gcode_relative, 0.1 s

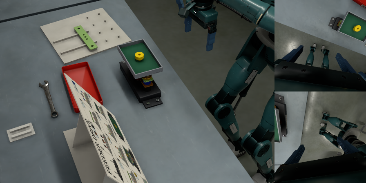R 353 -163 288, -21 21 -96, -91 -41 11, 110. L 480 65 299, 0 0 -100, 0 -100 0, 110. Base. Camera 1195 948 1128, -35 -63 -69, -87 49 -2

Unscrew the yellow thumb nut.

T1 G91 G1 X6.6 Y-7.4 Z3.0 A-2.4 B-1.6 C-2.8 S110.0
